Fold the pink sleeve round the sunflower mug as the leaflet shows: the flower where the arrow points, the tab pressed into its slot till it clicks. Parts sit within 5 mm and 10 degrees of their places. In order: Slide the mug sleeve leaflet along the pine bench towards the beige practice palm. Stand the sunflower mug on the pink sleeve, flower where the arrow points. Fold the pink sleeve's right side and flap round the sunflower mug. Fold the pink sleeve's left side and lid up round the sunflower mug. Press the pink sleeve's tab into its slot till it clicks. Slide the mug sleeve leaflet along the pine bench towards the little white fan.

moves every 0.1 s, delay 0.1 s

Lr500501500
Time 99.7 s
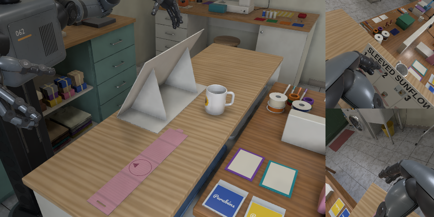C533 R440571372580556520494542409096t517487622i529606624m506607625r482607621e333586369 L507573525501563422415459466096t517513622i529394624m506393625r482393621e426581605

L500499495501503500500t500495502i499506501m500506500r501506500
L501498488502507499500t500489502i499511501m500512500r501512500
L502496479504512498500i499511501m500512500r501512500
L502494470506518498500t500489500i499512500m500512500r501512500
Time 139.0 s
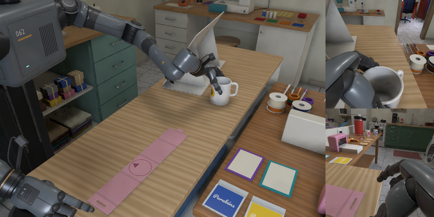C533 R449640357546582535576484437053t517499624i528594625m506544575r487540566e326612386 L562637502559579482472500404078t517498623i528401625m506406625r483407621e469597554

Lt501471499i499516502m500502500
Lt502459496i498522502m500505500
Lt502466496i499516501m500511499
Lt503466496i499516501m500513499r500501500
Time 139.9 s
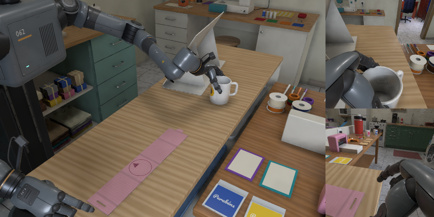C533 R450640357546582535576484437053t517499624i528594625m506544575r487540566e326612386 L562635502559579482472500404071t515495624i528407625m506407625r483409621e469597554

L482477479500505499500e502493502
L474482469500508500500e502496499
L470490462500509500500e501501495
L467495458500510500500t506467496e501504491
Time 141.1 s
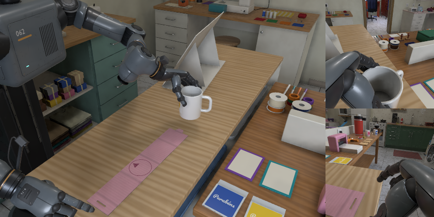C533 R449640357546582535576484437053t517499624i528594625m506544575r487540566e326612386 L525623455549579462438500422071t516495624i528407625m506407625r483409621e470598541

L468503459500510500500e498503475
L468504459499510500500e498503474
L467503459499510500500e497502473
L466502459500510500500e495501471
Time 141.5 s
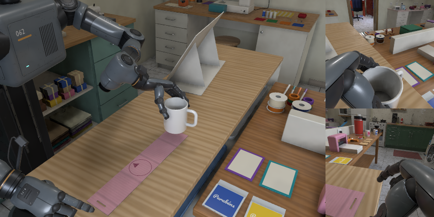C533 R449640357546582535576484437053t517499624i528594625m506544575r487540566e326612386 L511625437543579455427500432071t516495624i528407625m506407625r483409621e470599530

L466501458500510500500e494499469
L466503458500510500500e492500469
L466504458500510500500e491500469
L467504458499510500500e489499470
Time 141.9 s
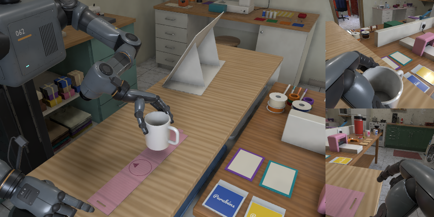C533 R449640357546582535576484437053t517499624i528594625m506544575r487540566e326612386 L496627418535579450418501443071t516495624i528407625m506407625r483409621e467600517

L468505460499509500500e488498471
L478508474500506500500
L490512489500503500500
L498509499
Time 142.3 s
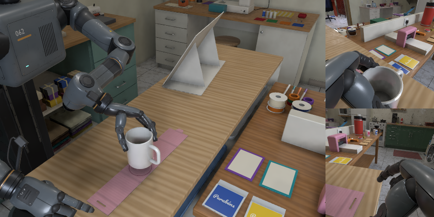C533 R449640357546582535576484437053t517499624i528594625m506544575r487540566e326612386 L485630403530579446412501452071t516495624i528407625m506407625r483409621e462599505

hold
hold
hold
hold
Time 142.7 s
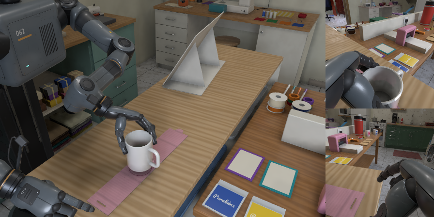C533 R450640357546582535576484437053t517499624i528594625m506544575r487540566e326612386 L485632403530579446412500453071t516495624i528407625m506407625r483409621e462600505

hold
L500502500499500500500
L500505500498499500500
L499506500498498501500
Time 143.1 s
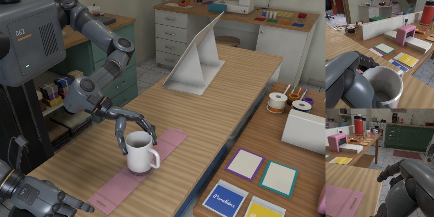C533 R449640357546582535576484437053t517499624i528594625m506544575r487540566e326612386 L485633403529578445412500452071t516495624i528407625m506407625r483409621e461601505

L500505499
L500505499499498500500
L499505500498498500500
L499503500
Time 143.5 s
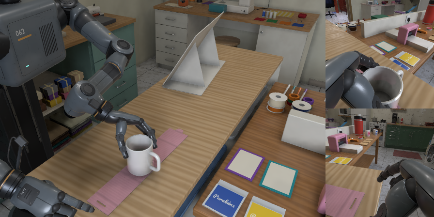C533 R449640357546582535576484437053t517499624i528594625m506544575r487540566e326612386 L485636403531577444414498450071t516495624i528407625m506407625r483409621e460602505

hold
hold
hold
L500499500
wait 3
L500499501500500500500
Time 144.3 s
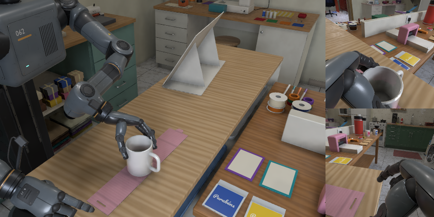C533 R449640357546582535576484437053t517499624i528594625m506544575r487540566e326612386 L485636403531577444414498450071t517495624i528407625m506407625r483409621e460603505

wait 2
L500499500
L500500500t503476498i500510501m499509500
R501500501500501501500 Lt501493500i500503500m500503500
R503500501500501502500 Lt500501500i500499500m500499500r500499500
R503500502501500503500 Lt500501500i500499500m500499500r500498500
R503500502501500503500 L500498501t500501500i500498500m500498500r500497500
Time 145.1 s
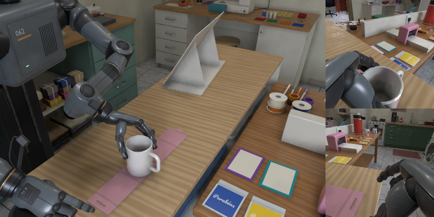C533 R450640357545582534576485437053t517499624i528594625m506544575r487540566e326611385 L485636402531577444414498450074t516497624i528406625m506406625r483409621e460603505

R502500503501500503500 L499493503t500501500i500498500m500497500r500497500
R502499503500500503500 L498486506t501507500i501494500m500494500r499494500
R503499503500501502500 L497476508t501515498i501491499m500489500r499491500
R504500503501501502500 L497470511t501516497i501492498m500490500r499488500
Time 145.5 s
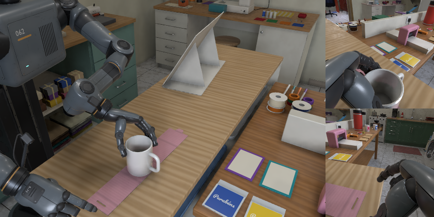C533 R451640358541584535576489436053t517499624i528594625m506544575r487540566e328609383 L484633404531577444414498450081t516500623i528402625m506403625r483405621e461602505

R504500503501500503500 L501467516502503501500t500509498r499492500e513489513
R504500502500500503500 L508470521504508501500r500495499
R504500502500500503500 L520482528507513500500t500499501
R504499503501500503500 L529493533509518500500
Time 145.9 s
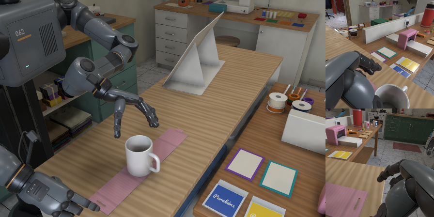C533 R452640359538585536576493436053t517499624i528594625m506544575r487540566e330608380 L485620410527579445411498454096t517514621i529398625m506393625r482394621e466598512

R504499502501501502500 L533497535510520501500e517486552
R503500502500501502500 L532499534510520501500e513483551
R502500502500500503500 L531501533510520500500e508484547
R503500502501500503500 L530507532510520500500e504485543
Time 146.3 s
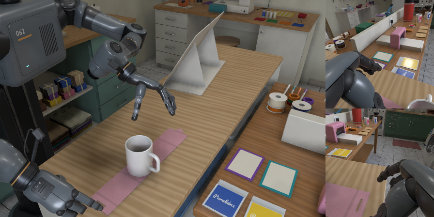C533 R454640360536586536576496435053t517499624i528594625m506544575r487540566e332607379 L497618425512586451402503481096t517513622i529398625m506393625r482393621e472593533

R503500503501501503500 L530513530510520501500
R504500503 L529519528510519501500
R504500502500500502500 L525525525510518500500
R503500502501500503500 L520530522509518500500
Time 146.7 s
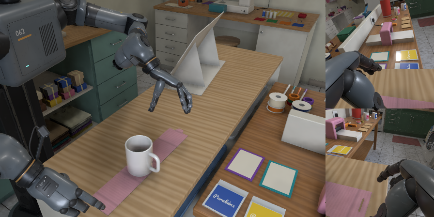C533 R455640361532587537576499435053t517499624i528594625m506544575r487540566e334606377 L510624438498593463401502511096t517513622i529398625m506393625r482393621e473588549

R502500502501500503500 L517532519509517500500
R502500502501500503500 L515531518508515500500
R503500503501501503500 L512526514506512500500
R503499502 L509518510504508500500
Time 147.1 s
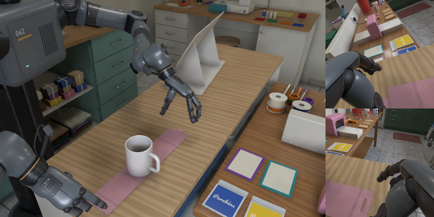C533 R456641362529588538576504435053t517499624i528594625m506544575r487540566e336605375 L517637447490597478407499536096t517513622i529398625m506393625r482393621e472587555

R502499501500500501500 L504509505502504500500e501496500
hold
hold
hold
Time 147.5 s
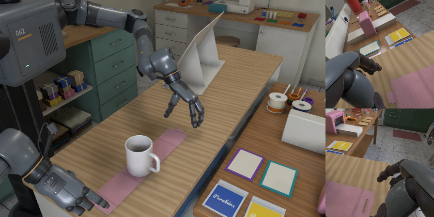C533 R457640363527588538575506434053t517499624i528594625m506544575r487540566e338604374 L519642450488598482410497544096t517513622i529398625m506393625r482393621e472586555

hold
Lm500508500r500503501
Lm500535494r502520500
Lm500556473r505556484
Lm500552456r505562459
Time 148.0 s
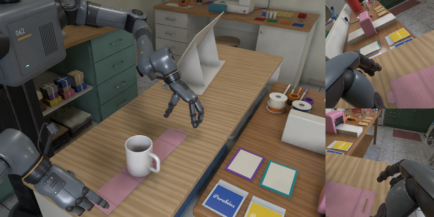C533 R457640363527588538575505434053t517499624i528594625m506544575r487540566e338604374 L519642450488598482410497543095t517513622i529398625m506404624r483398622e472586555

Lm500529461r503543451
Lr501515463
Lm500503493
Lm500501494r500501494
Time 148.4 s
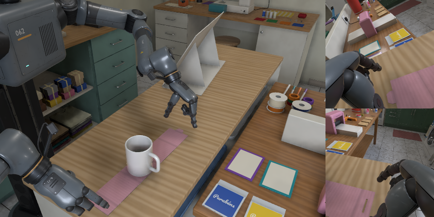C533 R457640363527588538575505434053t517499624i528594625m506544575r487540566e338604374 L519642450488598482410497543069t517512622i529398625m506456581r487460574e472586555

Lr500500496
hold
hold
hold
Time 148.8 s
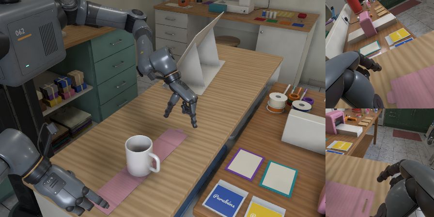C533 R457640363527588538575505434053t517499624i528594625m506544575r487540566e338604374 L519642450488598482410497543069t517513622i529398625m506456575r487460567e472586555

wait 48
R501502502 L500504500t500495502i500499500
R502505503 L500507500t500488502i500505500
R503508505 L500509499t500485500i499510500
R504511506 L500509499t500489500i499511499
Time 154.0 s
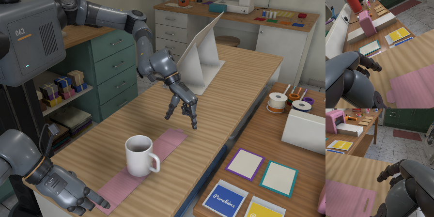C533 R458642364527588538575505434053t517499624i528594625m506544575r487540566e338605374 L520644450489598482410497543061t517507623i528401625m506457575r487460567e472587555

R504512506 L499509499t500493500i499510494
R504511505 L499509499501500500500i499512487
R502510505 L500509499t499499496i499512485
R502509503 L500509499t500495492i500504493
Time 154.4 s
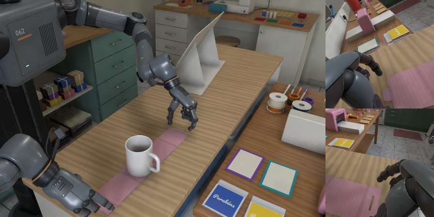C533 R459647366527588538575506434053t517499624i528594625m506544575r487540566e339607375 L519648450488598483410497543043t517497624i527418616m506457575r487460567e472589554

R501508501 L500509499t500489484i500503495
R500508500e501506503 L500509500t500490489i500500499
R500508500 L500509501t500492501i499508496m500500499r500500499
R500507500 L499509500t500504503i500500499m500499500r500499500
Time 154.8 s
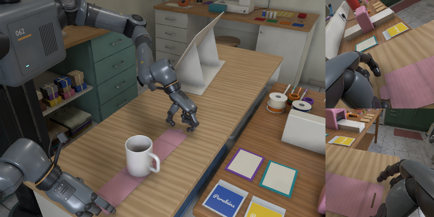C533 R460651367527588538575506434053t517499624i528594625m506544575r487540566e340608376 L519652449488598483410497543029t517486611i527423609m506457575r487460567e471591553

R500505500 L500509499t500500498i500501499r500499500
R500505500 L500512500t501492494i500506498m500500499r500500498
Lt502483494i499514495m500500497r500500497
Lt501484496
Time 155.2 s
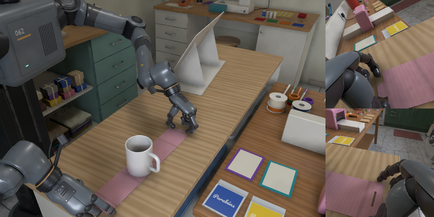C533 R460652367528588538575505434054t517499624i528594625m506544575r487540566e340609377 L519655449488598483410497543024t517483609i526428607m506456574r487459566e471592552

L501505499t500505499i501492503m500500502r500500502
Lt499513500
Lt498517500
Lt498513500
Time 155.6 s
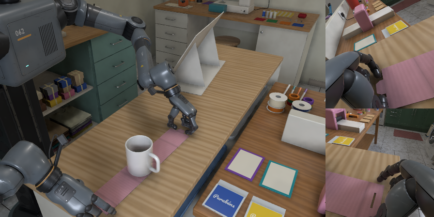C533 R460652367528588538575504434054t517498624i528594625m506544575r487540566e340609377 L519655449488598483410497543023t518481607i526426608m506456575r487460566e471593552

Rt500502500i500498500 Lt499502500i500503501
R500503500t499508500i499492500 L500505500t500496500
Rt500512500i499489500 Li499505500
Rt500512500i499488500 Lt500495500i499505500
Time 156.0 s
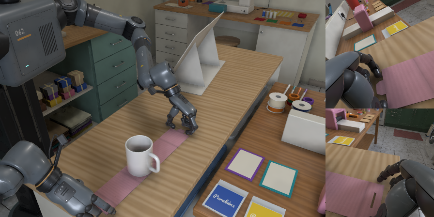C533 R460652367528588538575505434050t517501624i528592625m506544575r487540566e340609377 L519655449488598483410497543026t517484608i526427609m506456575r487459567e471593552

R500503500t499512500i499488500 L500505501t500496500i499505500
R500503500t499501500i500499500 Lt500496500i500505500
Rt499505500i500495500m500500499r500500499 L500504500t500496500i500505500
R500502500t499510499i499491499m500500497r500500497 L501503500t500496500i500505500
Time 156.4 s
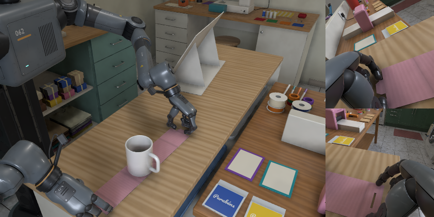C533 R460651367528588538575505434038t518509624i527583625m506544575r487540566e340609376 L519655449489598482410497543019t518480607i526433608m506456575r487459567e471593552

Rt499513499i499489499 L501502500t500496500i500500501
Rt500512499m500500497r500500497 Lt499496500
Rm500500497r500500497 Lt499496500
Rm500500497 Lt499496500
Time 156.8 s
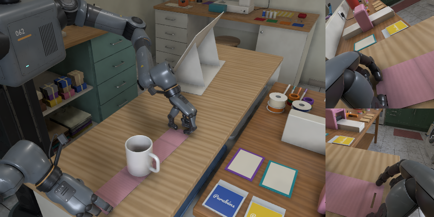C533 R460651367528588538575505434037t517510624i527583625m506544571r487540563e340609376 L519655449488598483410497543013t517475607i526435609m506456575r487459567e471593552

Rm500500497r500500497 Lt500496500
Lt500496500
R500501499m500500497r500500497 L500501500t500501500i500501500
R501498499499499501500 L500499500t501499499i500503499m500500499r500500499
R503488502495499504500 L499492499503500498500t501496499i500506498m500500497r500500497
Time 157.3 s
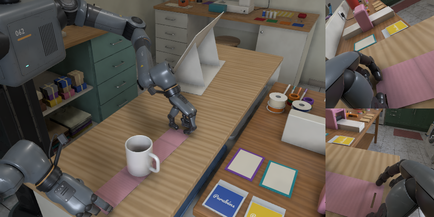C533 R460651367527588538575505434037t518510624i527583625m506544568r487540559e340609376 L519655449488598483410497543010t517472607i526434609m506456575r487459567e471593552

R504478506491500507500m500500497r500501499 L498481498507500495500t501494498i500506497
R506473509488500509500 L494466493511500492500i500505498m500500497r500500497e510479486
R508473511487499510500 L490455487515501489500i500506497m500500497r500500497e512473477
R509475512486499510500m500501499r500501499 L486452479517501488500m500500497r500500497e511474467
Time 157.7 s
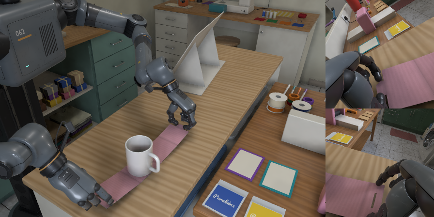C533 R461644368519594527574504433037t516510623i527583625m506544564r487541558e344603371 L519647449495600492410499543011t517473607i526435609m506456572r487459564e473588550

R509478512486499510500 L483455474517500488500m500500497r500500497e509475458
R510479513486499510500 L481459471517500488500m500500497r500500497
R511480514487499510500 L480462471517500489500
R510484513489499508500 L481471476514500491500m500500497r500499497
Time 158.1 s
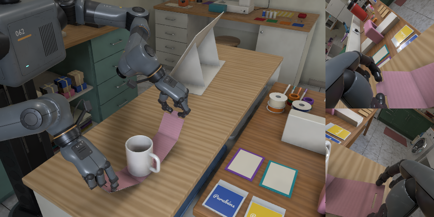C533 R464635372504600507574502433037t516510623i527583625m506545563r487542557e356597366 L513628440513598516410505544011t516473608i526435608m506456568r487459560e477578534

R507489509492500505500 L484480482510500493500
R503494505496500503500 L491490490505500496500m500500497
Li500505498r500499499
R500499501 L499500500t501497498i500503499m500499498
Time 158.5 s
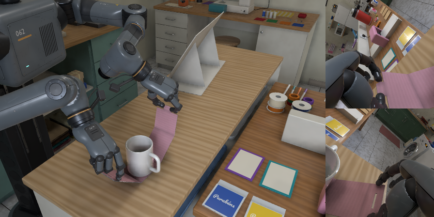C533 R467630375495600495574500433037t516510623i527583625m506545563r487542557e366595365 L507619432523592531411507544011t517473608i526436608m506456565r487458557e476572520

Lt501498499i500502500m500499500r500499500
Lm500500501r500500501
Lm500501502r500500502
Lt501497499i500504499
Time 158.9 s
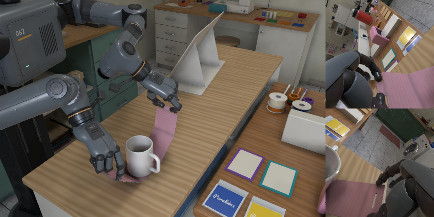C533 R467629375495600495574500433037t516510623i527583625m506545563r487542557e367595365 L507619432523592531411507544011t517473607i526435609m506455564r486458557e476572520

Rt501510500i499490500r500501500
Rt501503501i500498501m500500502
Rt501493501i501507501m500499505r500499503
Rt501483500i502519499m500500506r500499505 L500500500501500500500
Rt501482499i502522498m500499508r500497507
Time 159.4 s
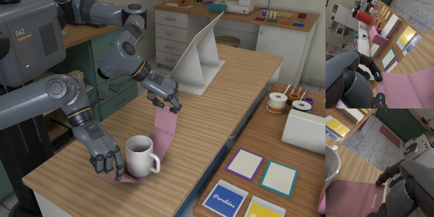C533 R467629375495600495574500433037t516510624i527583626m506545565r486543557e367595365 L507619432523592531411507544010t517473608i526435609m506456566r487458559e476572520

Rt501486498m500500507r500498507
Rt500491498r500499505
Rt500494498
Rm500500501
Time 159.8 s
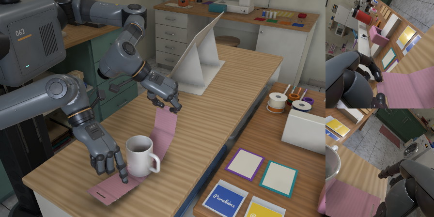C533 R467629375495600495575500433067t517491623i529605624m506544574r487540565e367595365 L507619432523592532411507545011t517473608i526436609m506456566r487458559e475572519

Rr500500501
hold
hold
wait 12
R496503496503500497500t500505502i500495501 Li500503499m500500501
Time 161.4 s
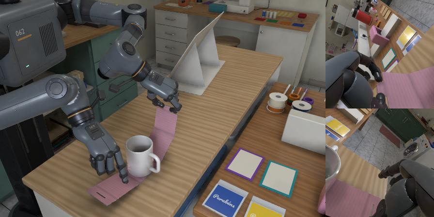C533 R467629375495600495575500433070t517487622i529605624m506544575r487540567e367595365 L507619432523592532411507545011t517473608i526436609m506456566r487458559e476572519

R492508492507501494500t500510502i499489501e477506503 Lt500499500i500501500
R488513486512501492500t500514502i499485500 L499498500t500501500i500499500m500500499
R485516482516502489500t500511500i499488497 L499498500m500500499
R483517481517502488500t500509495i499488490 L500497500t500503500i500498500
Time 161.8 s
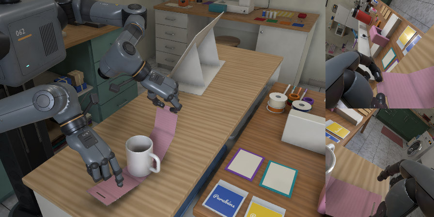C533 R464633373502600505574502433055t517497624i528594625m506544575r487540567e358597366 L507619432523592532411507545011t517473608i526435609m506456566r487458559e476572520

R483518481516502488500t500509489i499488485 L501496500499500500500t500506500i500493500m500500504r500501503
R485520481515502489500t500511485e467517517 L500497499496500503500m500500506r500501505
R486523482514502490500t500509487i500497493 L498501498492500506500m500500506r500502506
R489527486509502494500t500504493i500499498 L497503496487500509500m500500505r500501505e502507515
